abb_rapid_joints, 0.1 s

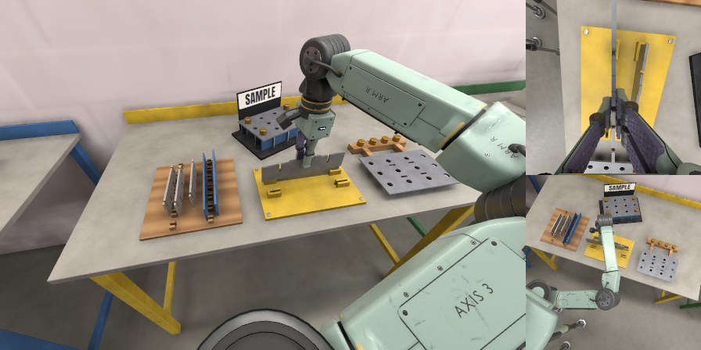R joints 69 111 -74 103 -65 99 -69, 672 -97 969, 0 1 -100, 95 32 0, 5. Torso joints 585. Base. Camera 239 2 1320, 73 2 -68, 3 -100 0
MoveAbsJ [68.8,111.0,-74.3,103.2,-65.4,99.1,-68.9], vmax, fine, tool0;
g_MoveTo 4.7;
Set_torso [585.4];
Set_base [0.0,0.0,0.0];

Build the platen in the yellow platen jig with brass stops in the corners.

MoveAbsJ [70.8,109.1,-76.3,102.8,-66.9,98.0,-67.6], vmax, fine, tool0;
g_MoveTo 0.0;
